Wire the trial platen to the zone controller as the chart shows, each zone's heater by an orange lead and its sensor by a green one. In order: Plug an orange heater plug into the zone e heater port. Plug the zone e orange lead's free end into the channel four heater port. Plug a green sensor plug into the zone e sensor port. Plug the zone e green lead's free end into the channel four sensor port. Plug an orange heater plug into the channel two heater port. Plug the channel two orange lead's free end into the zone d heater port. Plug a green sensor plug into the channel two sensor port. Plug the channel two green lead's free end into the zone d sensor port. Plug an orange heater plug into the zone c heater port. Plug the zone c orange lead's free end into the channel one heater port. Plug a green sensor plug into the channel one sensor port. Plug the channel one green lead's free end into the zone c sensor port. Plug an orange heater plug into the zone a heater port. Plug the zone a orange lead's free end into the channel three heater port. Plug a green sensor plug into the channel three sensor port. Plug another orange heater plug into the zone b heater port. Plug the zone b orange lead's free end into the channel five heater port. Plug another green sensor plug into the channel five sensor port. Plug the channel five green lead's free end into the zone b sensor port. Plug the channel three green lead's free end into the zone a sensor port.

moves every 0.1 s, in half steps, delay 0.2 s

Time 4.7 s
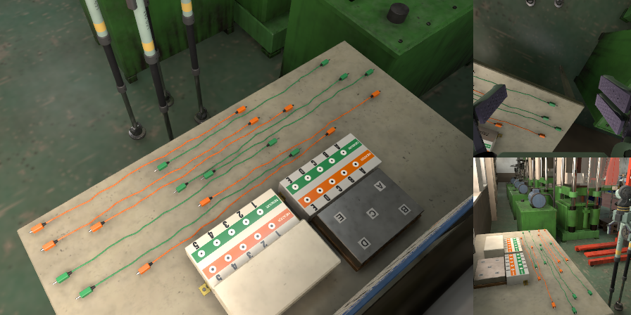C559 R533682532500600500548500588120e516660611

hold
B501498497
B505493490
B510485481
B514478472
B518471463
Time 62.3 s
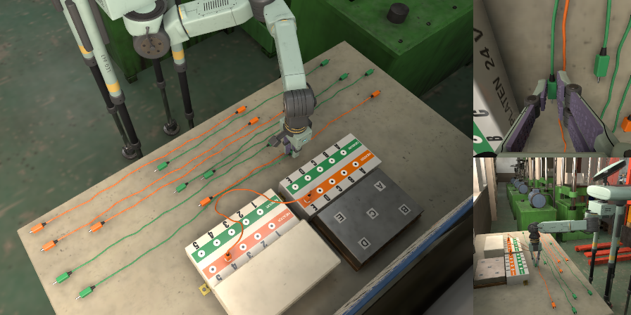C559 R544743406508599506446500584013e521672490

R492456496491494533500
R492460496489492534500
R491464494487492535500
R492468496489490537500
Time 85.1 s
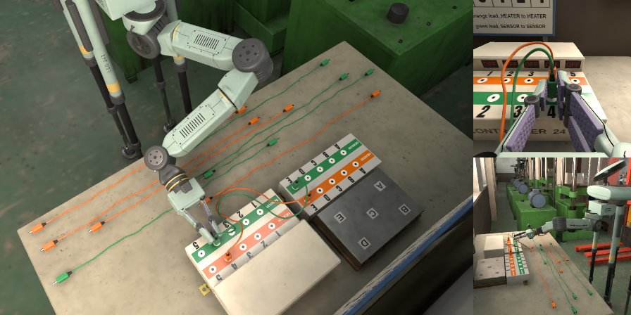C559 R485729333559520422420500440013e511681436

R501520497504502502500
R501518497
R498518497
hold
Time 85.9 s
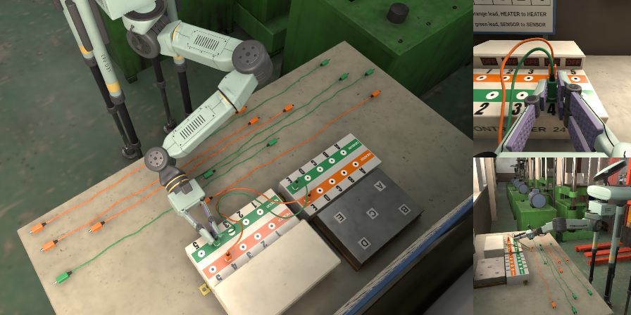C559 R485730333559520422420500440013e511682436

R499496498
hold
hold
R499496498500500500514
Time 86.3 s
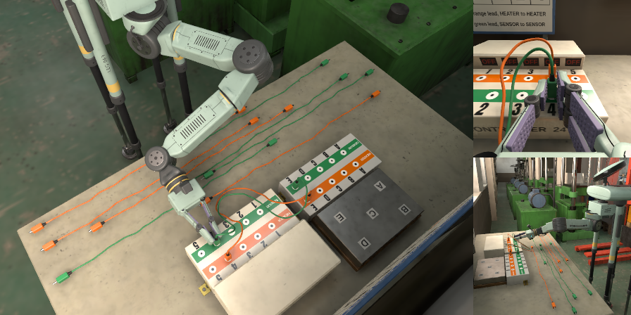C559 R485730333559521422420500440013e511681436

R499498498500500500508
hold
hold
hold
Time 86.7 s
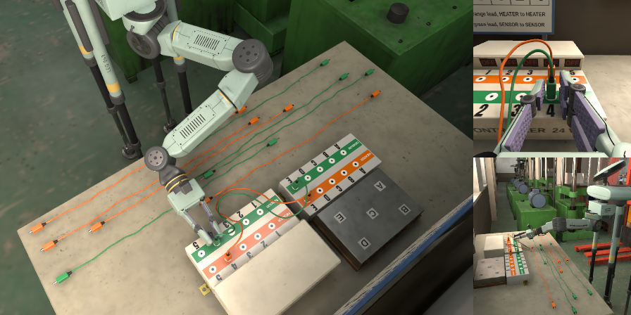C559 R485729333558521422420500440021e511681436

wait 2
R497500507
R491496516
R482490527
R475484534e499484503
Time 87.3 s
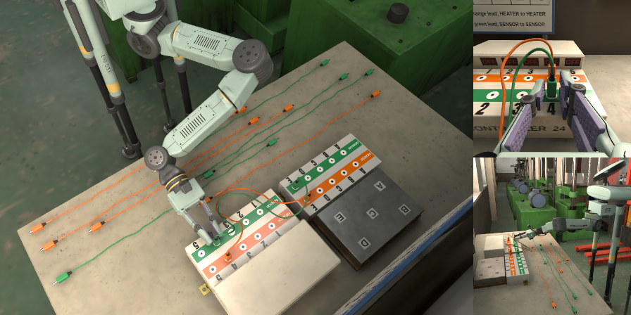C559 R485729334558521422420500440021e511681436

R472476538e498480504
R473472535e498480504
R481478525
R487482513
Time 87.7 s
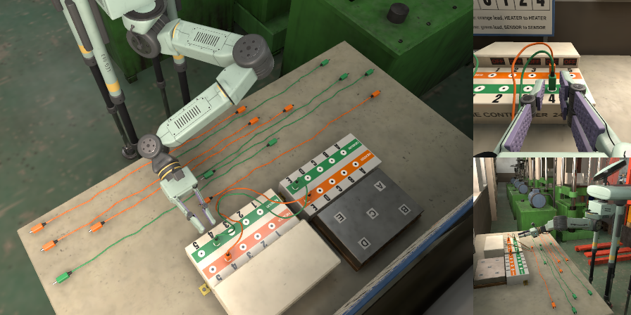C559 R479725341558521421420500440021e511678437

R493492507
hold
R500500500
hold
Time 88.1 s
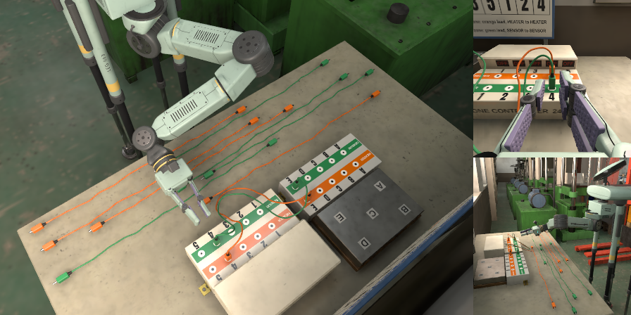C559 R477722344558521422420500440021e511676438

R502500499
R504506495
R508512490
R514520478499500498500
R523524470
R529524464
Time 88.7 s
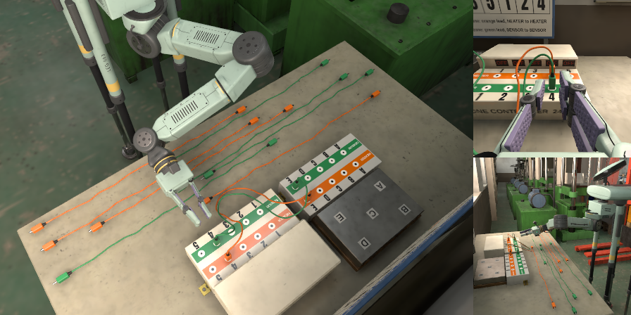C559 R478723343559521422420500440021e511677438

R530522463
R523514470
R514506481
hold
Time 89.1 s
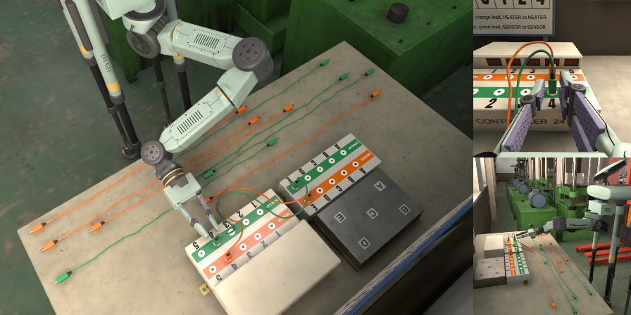C559 R483728335559520422420500440021e511680436

R502500499
hold
hold
R501500497
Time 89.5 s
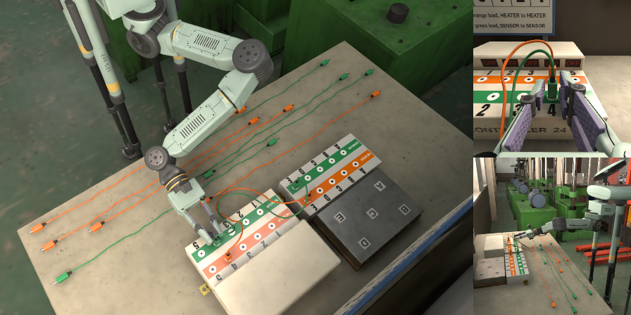C559 R485729333559520422420500440021e511681436

R501502497
hold
hold
hold
R500500500498500501479
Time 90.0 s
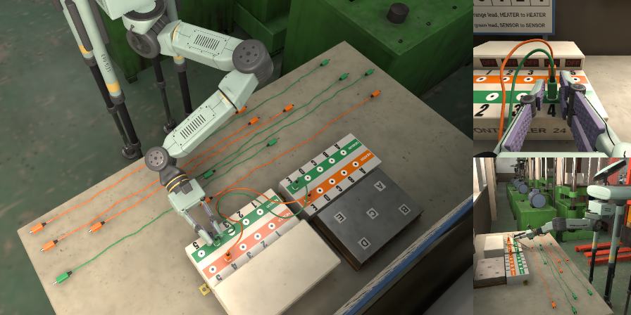C559 R485729333559520422420500440021e511681436

hold
hold
hold
hold
hold
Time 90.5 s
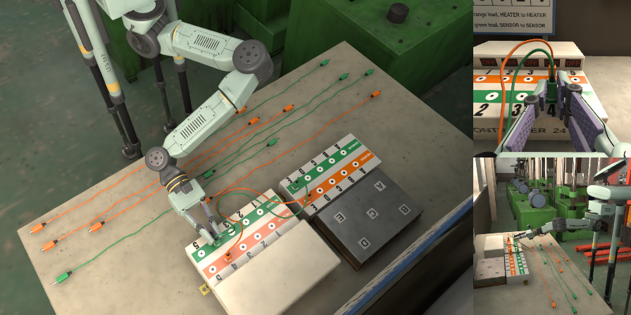C559 R485730333559520421420499440014e511681436

hold
hold
R500502500
R500504500503500501500
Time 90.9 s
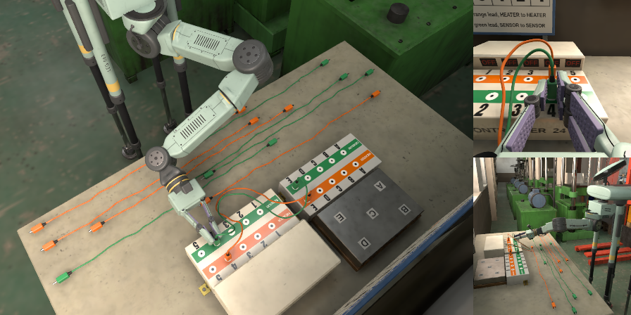C559 R485730333559520421420499440013e511681436

R500508500
R500510500
R500512500504500502500
R500514500
hold
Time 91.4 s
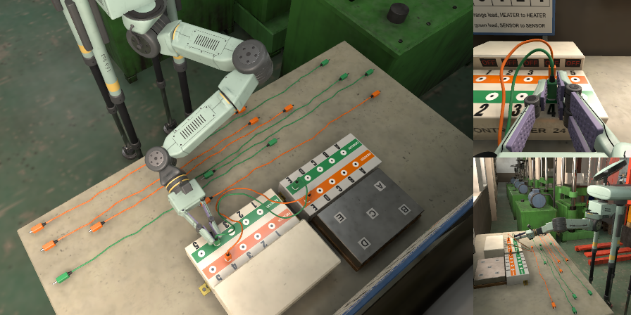C559 R485730333559520421420500440013e511682436

hold
R500510500501500502500
R498504501500500500500
R498498501
R498492501
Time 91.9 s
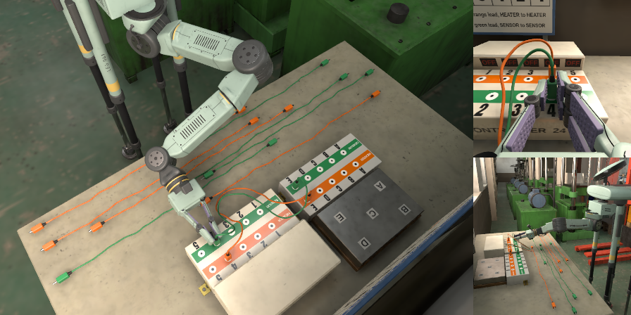C559 R485730333559520421420499440013e511682436

hold
hold
R498494501499500498514
R498496501499500498508
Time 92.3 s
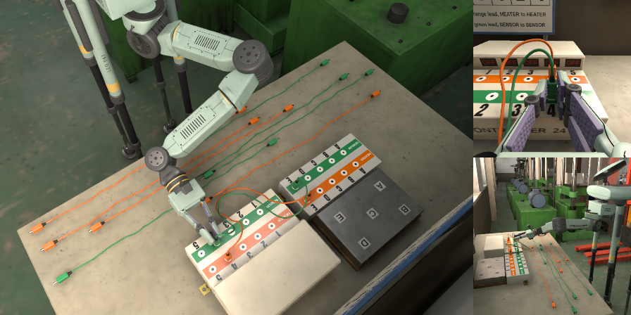C559 R485730333559521422420500440013e511681436

hold
hold
hold
hold
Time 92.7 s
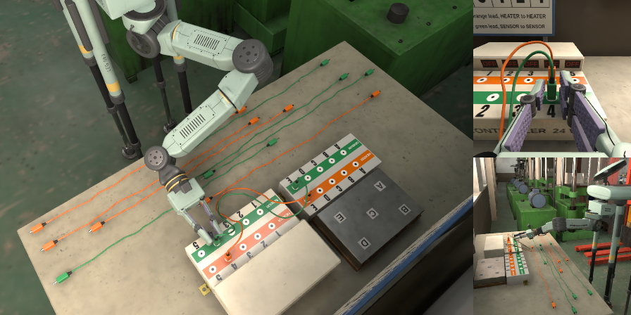C559 R485729333559520422420500440021e511681436

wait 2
R497500507
R490496514
R481488525e498486504
R473482535e498482504
R471476539e499482506
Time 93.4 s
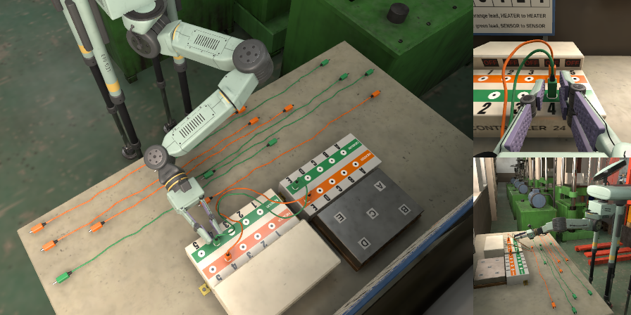C559 R484729334559520422420500440021e511681436

R474468537
R482476527
R490484514
hold
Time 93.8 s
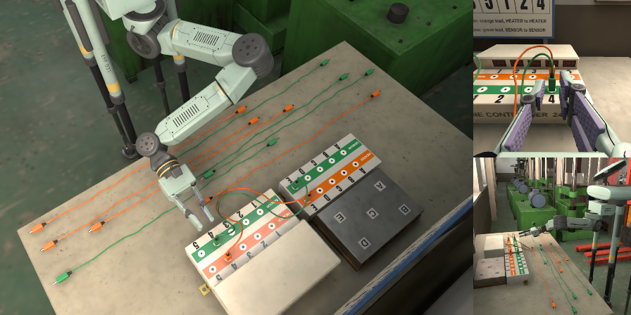C559 R478724342559520421420500440021e511677438

R498498501
hold
hold
R496494505
R495488511499500503500
